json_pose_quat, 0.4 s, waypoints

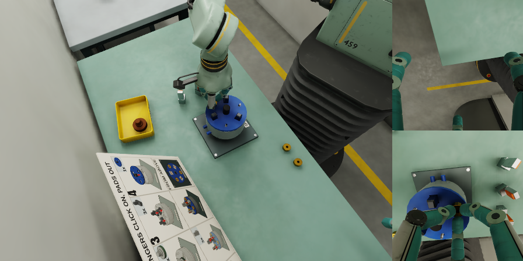R 457 -234 139, 0 0 -100, -83 -56 0, 9, tips 0 -12 145, 12 5 146, -11 6 146. L 486 304 217, 0 0 -100, 0 -100 0, 142, tips 0 82 147, 71 -41 147, -71 -41 147. Base. Camera 731 3 689, -28 -34 -90, -68 73 -6
{"right": {"position": [0.457, -0.234, 0.139], "rotation": [0.001, 0.884, -0.468, 0.001], "gripper": 0.009, "thumb": [0.000, -0.012, 0.145], "index": [0.012, 0.005, 0.146], "middle": [-0.011, 0.006, 0.146]}, "left": {"position": [0.486, 0.304, 0.217], "rotation": [0.000, -1.000, -0.001, 0.001], "gripper": 0.142, "thumb": [0.000, 0.082, 0.147], "index": [0.071, -0.041, 0.147], "middle": [-0.071, -0.041, 0.147]}, "base": [0.000, 0.000, 0.000]}

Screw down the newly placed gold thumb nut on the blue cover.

{"right": {"position": [0.458, -0.234, 0.134], "rotation": [0.000, 0.508, -0.861, 0.000], "gripper": 0.000, "thumb": [0.000, -0.005, 0.142], "index": [-0.001, -0.001, 0.139], "middle": [0.002, 0.000, 0.139]}, "left": {"position": [0.487, 0.304, 0.217], "rotation": [0.001, -1.000, -0.001, 0.001]}}
